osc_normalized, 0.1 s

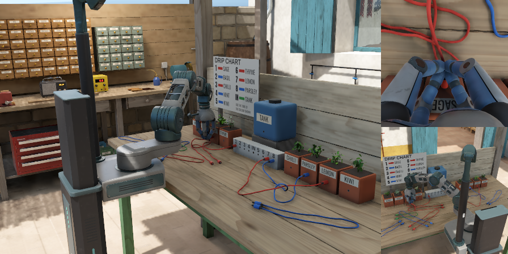R 612 361 893, 4 0 -100, 66 75 3, 4, tips 0 -11 158, 10 0 159, 0 12 160, -11 0 159. Base. Camera -435 -1427 1466, 46 86 -24, 88 -48 -3

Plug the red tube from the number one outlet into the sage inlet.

[0.014, -0.003, -0.004, 0.002, -0.027, 0.001, 1.00, 0.000, 0.000, 0.000, 0.000, 0.000, 0.000, 0.000, -0.004, -0.006, 0.004, 0.000, -0.006, -0.002, 0.000, 0.001]
